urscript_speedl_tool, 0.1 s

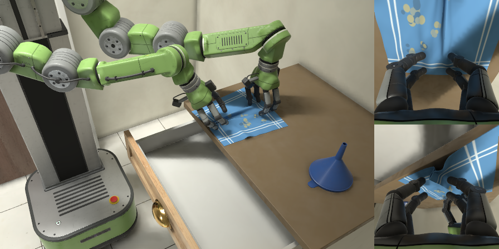R 104 686 785, 58 82 -1, 2 0 100, 42, tips 18 -29 146, 18 29 147, -18 29 147, -18 -28 147. L 247 702 866, 0 100 0, -49 0 87, 43, tips 18 29 147, 18 -30 146, -18 -29 146, -18 29 147. Camera 1544, 0 67 74, 100 0 0

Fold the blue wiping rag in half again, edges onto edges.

speedl(in_tool([0.003, -0.001, 0.009, 0.00, 0.00, 0.00]), a=5) # right
rq_move(170) # right
set_thumb([0.000, 0.000, 0.000]) # right
set_index([0.000, 0.000, 0.000]) # right
set_middle([0.000, 0.000, 0.000]) # right
set_ring([0.000, 0.000, 0.000]) # right
speedl(in_tool([0.004, 0.005, 0.008, 0.00, 0.00, 0.00]), a=5) # left
rq_move(169) # left
set_thumb([0.000, 0.000, 0.000]) # left
set_index([0.000, 0.000, 0.000]) # left
set_middle([0.000, 0.000, 0.000]) # left
set_ring([0.000, 0.000, 0.000]) # left
